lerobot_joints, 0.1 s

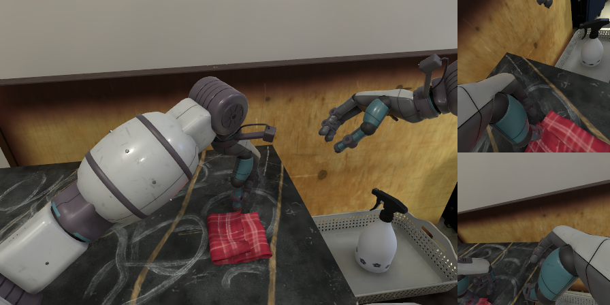R joints 146 65 -117 126 -120 27 -83, 690 -104 931, 1 71 -71, 100 -1 0, 46, tips 21 25 153, 30 92 154, 6 91 154. L joints 88 41 -49 118 59 -95 30, 666 115 806, -23 13 -97, -84 48 26, 11, tips 21 -36 153, 23 -80 155, 8 -55 93. Torso joints 289. Camera 159 195 1228, 86 -9 -50, -12 -99 -3
{"right_j1.pos": 146.0, "right_j2.pos": 64.5, "right_j3.pos": -116.9, "right_j4.pos": 126.4, "right_j5.pos": -119.6, "right_j6.pos": 27.2, "right_j7.pos": -82.5, "right_grip.pos": 39, "right_thumb_x.pos": 21.0, "right_thumb_y.pos": 25.2, "right_thumb_z.pos": 152.9, "right_index_x.pos": 29.7, "right_index_y.pos": 91.6, "right_index_z.pos": 154.3, "right_middle_x.pos": 6.0, "right_middle_y.pos": 91.2, "right_middle_z.pos": 154.4, "left_j1.pos": 87.8, "left_j2.pos": 41.2, "left_j3.pos": -48.8, "left_j4.pos": 117.9, "left_j5.pos": 58.8, "left_j6.pos": -95.2, "left_j7.pos": 29.7, "left_grip.pos": 9, "left_thumb_x.pos": 21.2, "left_thumb_y.pos": -35.9, "left_thumb_z.pos": 153.3, "left_index_x.pos": 23.3, "left_index_y.pos": -80.0, "left_index_z.pos": 154.8, "left_middle_x.pos": 8.3, "left_middle_y.pos": -54.7, "left_middle_z.pos": 92.8, "t1.pos": 288.9}

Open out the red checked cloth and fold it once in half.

{"right_j1.pos": 146.0, "right_j2.pos": 64.5, "right_j3.pos": -116.9, "right_j4.pos": 126.4, "right_j5.pos": -119.6, "right_j6.pos": 27.2, "right_j7.pos": -82.5, "right_grip.pos": 39, "right_thumb_x.pos": 21.0, "right_thumb_y.pos": 24.9, "right_thumb_z.pos": 152.9, "right_index_x.pos": 30.2, "right_index_y.pos": 90.8, "right_index_z.pos": 154.4, "right_middle_x.pos": 6.0, "right_middle_y.pos": 91.6, "right_middle_z.pos": 154.0, "left_j1.pos": 87.2, "left_j2.pos": 41.3, "left_j3.pos": -49.0, "left_j4.pos": 117.7, "left_j5.pos": 58.3, "left_j6.pos": -94.6, "left_j7.pos": 29.4, "left_grip.pos": 9, "left_thumb_x.pos": 21.2, "left_thumb_y.pos": -35.8, "left_thumb_z.pos": 153.7, "left_index_x.pos": 23.2, "left_index_y.pos": -80.5, "left_index_z.pos": 154.9, "left_middle_x.pos": 8.2, "left_middle_y.pos": -54.6, "left_middle_z.pos": 93.2, "t1.pos": 288.9}
